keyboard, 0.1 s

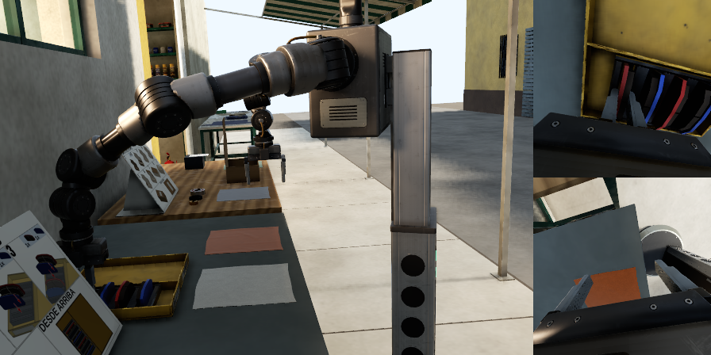R -22 327 1603, 0 100 0, 100 0 3, 110. L -435 438 991, 0 100 0, 100 0 5, 16. Base. Camera 480, -1 20 98, 100 6 0

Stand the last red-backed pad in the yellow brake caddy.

R> a8 f6 s8 x40 L> f1 z11
